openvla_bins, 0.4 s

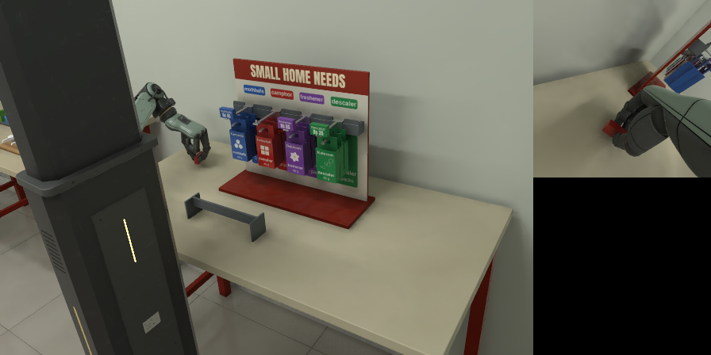R -240 -76 1719, 13 89 45, 93 5 -37, 9, tips 20 40 148, 31 68 150, 9 68 149, -13 52 68. Base. Camera 1522, -9 -88 -47

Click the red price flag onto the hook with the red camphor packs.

125 131 129 128 128 128 0 128 128 128 128 128 128 128 128 128 128 128 128 128 128 128
